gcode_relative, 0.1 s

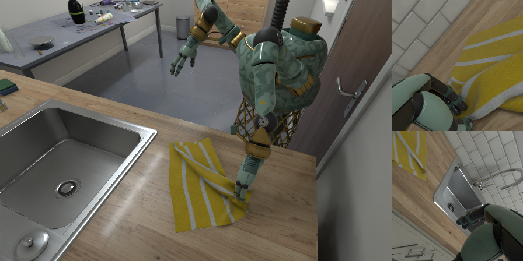R 388 -61 1071, 16 -22 -96, 88 48 4, 81, tips 13 -11 103, 18 86 105, 3 90 105. L 393 391 922, 0 0 -100, -71 -70 0, 12, tips 13 -26 104, 18 -49 105, 4 -52 105. Camera 638 630 1441, -30 -67 -68, -92 39 2

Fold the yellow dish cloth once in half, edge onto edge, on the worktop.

T2 G91 G1 X0.5 Y0.5 Z0.0 A0.0 B0.0 C0.0 S5.3
T2 M100 (middle) 0.0 1.0 0.0
